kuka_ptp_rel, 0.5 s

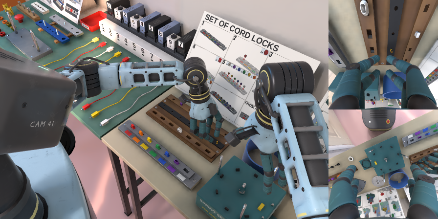R joints 89 1 -73 73 -96 106 161, 472 56 249, 0 0 -100, 0 100 0, 112, tips 19 -66 131, 19 66 131, -19 66 131, -19 -66 131. L joints 36 56 -40 93 -102 79 44, 504 283 57, 12 -32 -94, 93 37 -1, 13, tips 18 14 131, 19 -15 131, -19 -14 131, -19 14 131. Torso joints 680. Base. Camera 158 -196 791, 26 63 -73, 92 -40 -2

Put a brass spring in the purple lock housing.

L: PTP_REL {A1 0.89, A2 -1.08, A3 -0.29, A4 -2.31, A5 -0.24, A6 0.12, A7 -1.29}
